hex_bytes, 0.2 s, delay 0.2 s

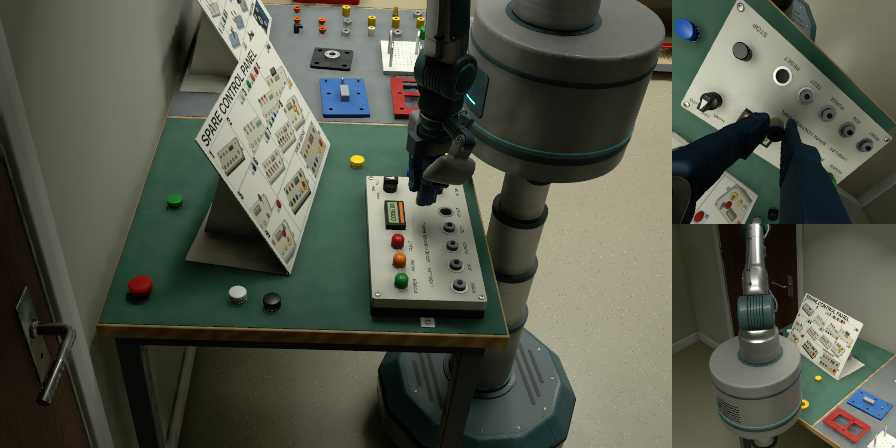R 192 799 1042, -1 100 0, 37 0 -93, 19. Base. Camera 911, 3 64 77, 100 -4 0

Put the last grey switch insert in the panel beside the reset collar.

8BE7E488C7FC7EC818FF6800800800
